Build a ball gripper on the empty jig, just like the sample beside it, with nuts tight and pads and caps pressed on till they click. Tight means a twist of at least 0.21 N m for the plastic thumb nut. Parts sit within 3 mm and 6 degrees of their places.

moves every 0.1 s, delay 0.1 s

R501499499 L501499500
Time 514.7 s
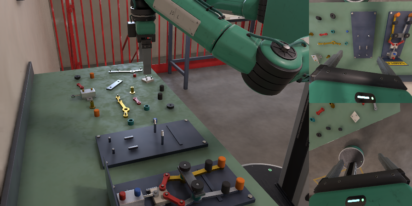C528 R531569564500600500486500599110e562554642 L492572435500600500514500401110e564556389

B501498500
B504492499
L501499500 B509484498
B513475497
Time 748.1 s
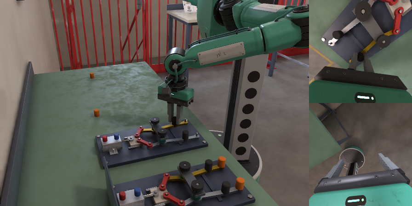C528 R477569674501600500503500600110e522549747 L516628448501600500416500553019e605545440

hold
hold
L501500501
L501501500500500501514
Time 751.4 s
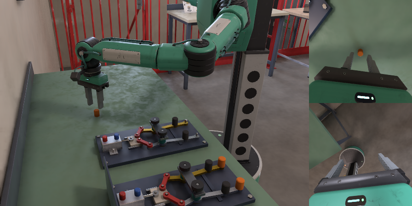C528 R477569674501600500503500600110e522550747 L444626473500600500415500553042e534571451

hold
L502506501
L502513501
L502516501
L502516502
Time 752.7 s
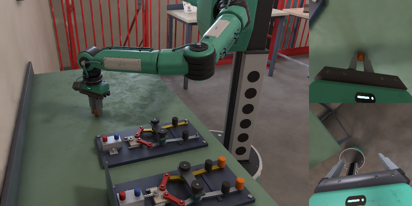C528 R477569674501600500503500600110e522550747 L444634474500600500415500553019e534574451

L516462493
L530457487
L543464479
L551477474500500500500
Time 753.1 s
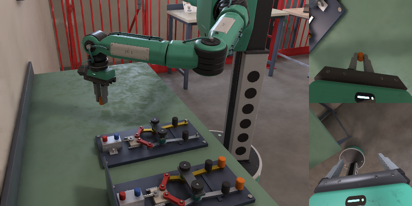C528 R477569674501600500503500600110e522550747 L453618470500600500415500553019e541569447

L558489470
L561498469
L562501470
L563501471
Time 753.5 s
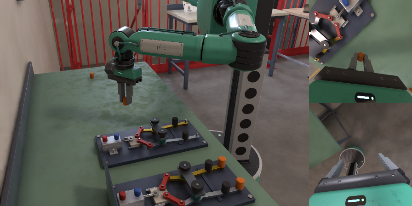C528 R477569674501600500503500600110e522550747 L477615457499600499415500553019e565562439

L561500471
L560499470e558474502
L558498471e556479506
L557498471e552480510
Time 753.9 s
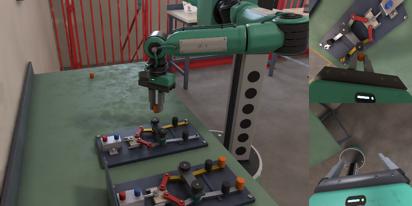C528 R477569674501600500503500600110e522549747 L507615443500600500415500553019e600548439

L556498471
L554501473
L543508478
L531518484
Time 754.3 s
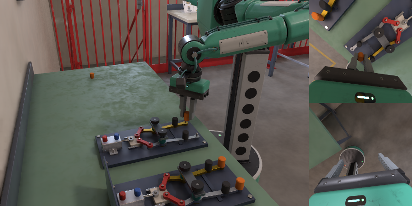C528 R477569674501600500503500600110e522549747 L527615433500600500415500553019e616541444

L516521492
L505519498
L501511500
hold
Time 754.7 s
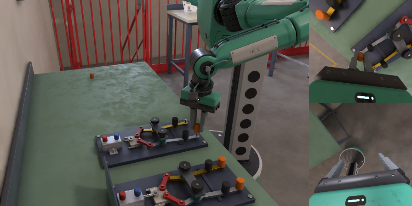C528 R477569674501600500503500600110e522549747 L533624430500600500415500553019e620539446

hold
hold
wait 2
L500499501
L499499502
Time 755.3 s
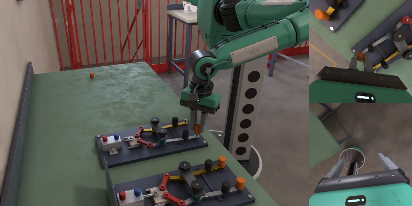C528 R477569674501600500503500600110e522549747 L533624430500600500415500553019e620539446

hold
hold
hold
L502500501
L502501502
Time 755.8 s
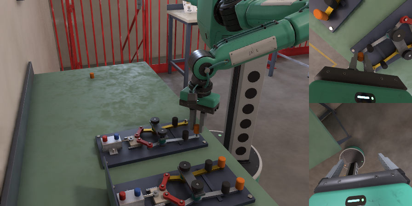C528 R477569674501600500503500600110e522549747 L533624430500600500415500553019e619539446

L501501502
L501501502
L501501502
L501501502
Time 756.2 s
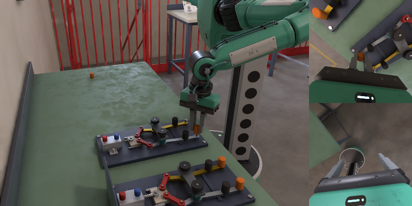C528 R477569674501600500503500600110e522549747 L533625430500600500415500553019e619539446

L501501501
L501501500
hold
L502501500
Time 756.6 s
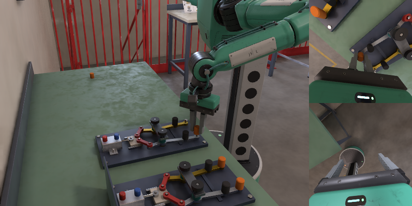C528 R477569674501600500503500600110e522549747 L533626431500600500415500553019e619539445

L501502501
L500503501
L500504501
L500506501
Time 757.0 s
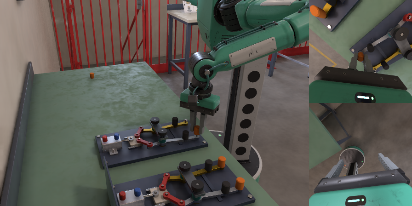C528 R477569674500600500503500600110e522549747 L533626431500600500415500553019e619539445

L500508501
L500510501
L500510500
L501505500
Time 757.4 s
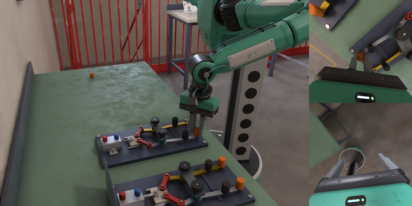C528 R477569674501600500503500600110e522549747 L533629431500600500415500553019e618539445

L501505500
hold
hold
L501503500
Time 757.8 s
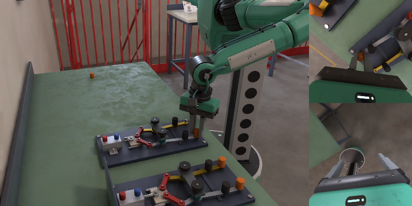C528 R477569674500600500503500600110e522549747 L533629431499600499415500553019e618539445

L500500500
L500497500
L500495500
L500495501
hold
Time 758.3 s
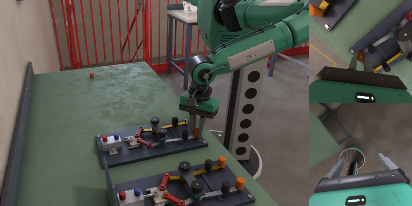C528 R477569674501600500503500600110e522549747 L533629431501600500415501553019e618539445

hold
hold
L501499501500499501500e500505500
L500500501
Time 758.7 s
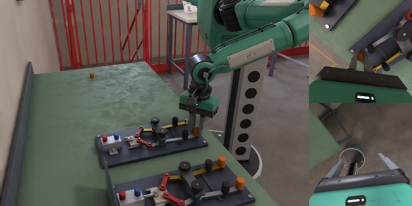C528 R477569674501600500503500600110e522549747 L533628431500600500415500553019e618539445

L500501501500499500500
L500502501500499500514
L500502501500500500508
L501500501500500500500
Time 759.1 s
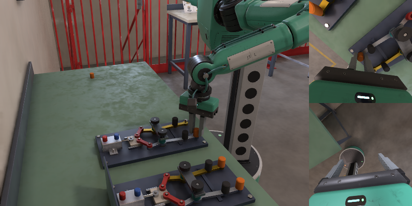C528 R477569674500600500503500600110e522549747 L532629431500600500415500552031e618540445

hold
L501497501
L501486500
L499475503500500500515
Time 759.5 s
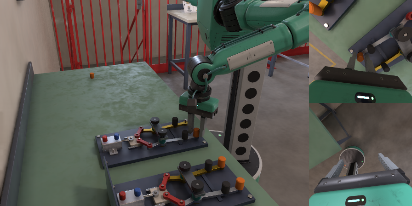C528 R477569674501600500503500600110e522550747 L532629432500600500415500552027e618540445

L488469515
L476471530
L466482542
L461492549
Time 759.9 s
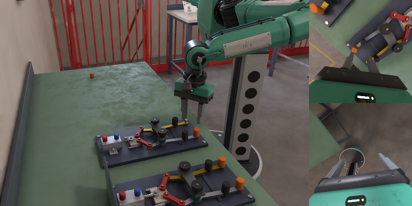C528 R477569674500600500503500600110e522549747 L527618438500600500415500552042e617540444

L460498553
L461500554
L461500554
L460500554
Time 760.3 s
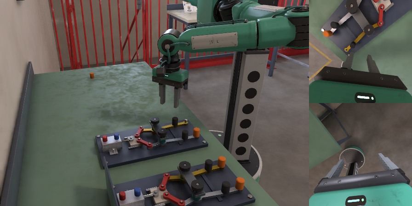C528 R477569674501600500503500600110e522550747 L509616459500600500415500552042e599548439

L459500553
L459500551
L460500551e434522509
L461499552500501501500e435520514
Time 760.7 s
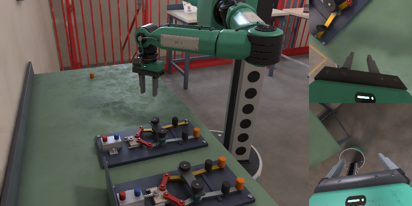C528 R477569674501600500503500600110e522549747 L491616481500600500415500552042e573560438

L461498551e436518519
L461500551
L461500550500500500500
L461500551
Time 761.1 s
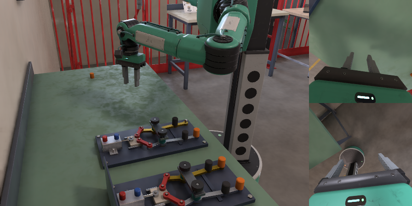C528 R477569674500600500503500600110e522550747 L473616503500600500415500553042e546567445

L460499551
L459499551
L458499551
L459499550
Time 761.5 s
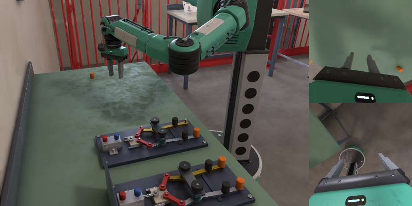C528 R477569674501600500503500600110e522550747 L455617525501600500415501553042e520573460

L461500550e457498548
L462500551
L461499550
L462501548501501501500
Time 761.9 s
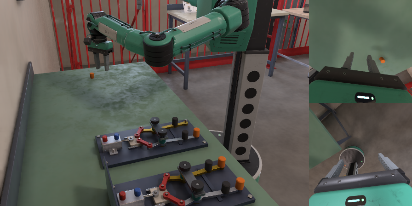C528 R477569674501600500503500600110e522550747 L435617550501600500415501553042e497573487

L466508542
L472515534
L483521521
L494522507
